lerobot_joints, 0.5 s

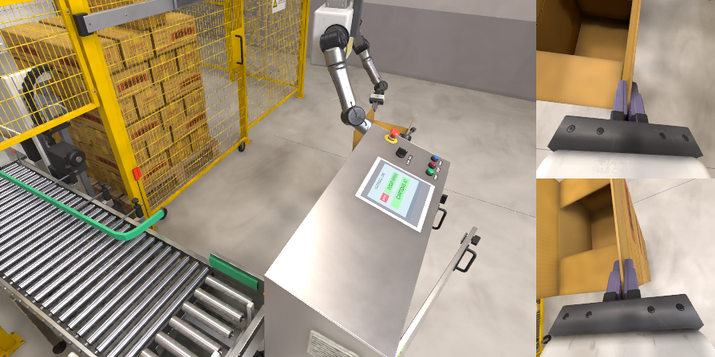R joints 23 16 -38 56 84 -60 -80, 485 -89 841, 0 77 -63, 97 -16 -19, 3. L joints 7 57 -57 79 -56 50 -130, 280 339 842, -6 -76 -64, -98 17 -11, 3. Torso joints 564. Base. Camera 357 -1913 1913, -28 73 -62, 93 36 0
{"right_j1.pos": 23.2, "right_j2.pos": 15.6, "right_j3.pos": -38.1, "right_j4.pos": 55.8, "right_j5.pos": 84.1, "right_j6.pos": -60.1, "right_j7.pos": -79.9, "right_grip.pos": 3, "left_j1.pos": 7.3, "left_j2.pos": 57.1, "left_j3.pos": -56.8, "left_j4.pos": 78.7, "left_j5.pos": -55.7, "left_j6.pos": 50.1, "left_j7.pos": -129.7, "left_grip.pos": 3, "t1.pos": 564.4, "forward.pos": 0.0, "left.pos": 0.0, "turn_left.pos": 0.0}

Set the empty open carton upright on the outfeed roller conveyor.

{"right_j1.pos": 22.1, "right_j2.pos": 19.9, "right_j3.pos": -38.4, "right_j4.pos": 68.7, "right_j5.pos": 81.8, "right_j6.pos": -61.9, "right_j7.pos": -69.4, "right_grip.pos": 0, "left_j1.pos": 6.8, "left_j2.pos": 63.8, "left_j3.pos": -56.2, "left_j4.pos": 89.3, "left_j5.pos": -55.9, "left_j6.pos": 47.8, "left_j7.pos": -124.0, "left_grip.pos": 0, "t1.pos": 564.5, "forward.pos": -0.1, "left.pos": 0.0, "turn_left.pos": 0.0}
